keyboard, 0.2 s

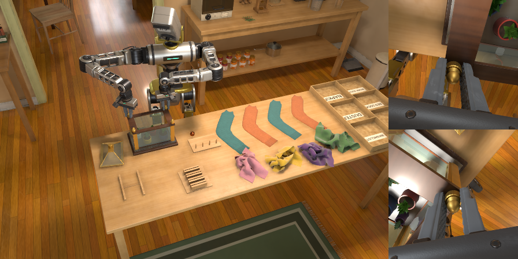R -346 1268 1424, -1 100 0, -94 -1 35, 19. L -135 1269 1500, 1 100 0, -96 1 -29, 19. Base. Camera 1449, 2 69 72, 100 -3 0

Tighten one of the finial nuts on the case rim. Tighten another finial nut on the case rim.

R> e23 x19 L> d1 e23 x19
